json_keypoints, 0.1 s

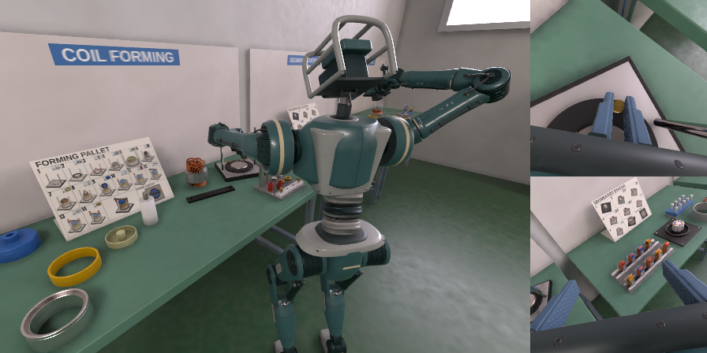R 403 -321 444, 89 0 -47, 1 -100 0, 110. L 698 219 66, 51 -27 -82, -47 -88 0, 14. Base. Camera -675 419 599, 88 -21 -43, -23 -97 2
{"right": {"points": [296.4, -321.1, 500.3, 402.3, -255.6, 444.4, 403.0, -385.6, 444.6]}, "left": {"points": [637.1, 251.8, 164.4, 690.0, 204.0, 66.4, 706.1, 234.3, 66.3]}, "base": [0.0, 0.0, 0.000]}

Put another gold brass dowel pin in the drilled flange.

{"right": {"points": [296.4, -321.2, 500.3, 402.3, -255.7, 444.3, 403.0, -385.7, 444.6]}, "left": {"points": [637.3, 252.1, 161.5, 693.3, 210.2, 63.4, 702.9, 228.2, 63.3]}, "base": [-0.3, 0.0, 0.000]}
